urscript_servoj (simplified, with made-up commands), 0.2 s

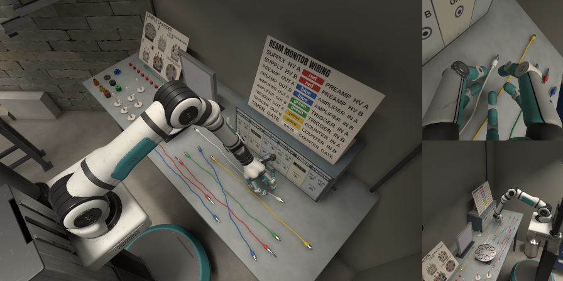R joints 5 63 95 100 -45 77, 610 -220 53, 10 -71 -69, -97 8 -22, 42, tips 0 -29 146, 28 -9 146, 17 24 147, -17 24 146, -28 -9 146. Torso joints 844. Base. Camera 186 -435 1064, 34 46 -82, 74 -67 -7
servoj([0.0805, 1.0969, 1.6499, 1.7390, -0.7907, 1.3360])
rq_move(187)
set_thumb([0.000, -0.029, 0.146])
set_index([0.028, -0.009, 0.146])
set_middle([0.017, 0.024, 0.147])
set_ring([-0.017, 0.024, 0.146])
set_little([-0.028, -0.009, 0.146])
set_torso([0.844])
set_base([0.000, 0.000, 0.0000])

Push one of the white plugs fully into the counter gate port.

servoj([0.0826, 1.0975, 1.6492, 1.7374, -0.7871, 1.3354])
set_index([0.027, -0.009, 0.146])
set_middle([0.017, 0.023, 0.147])
set_ring([-0.017, 0.023, 0.146])
set_little([-0.027, -0.008, 0.146])
set_base([0.000, 0.000, 0.0001])
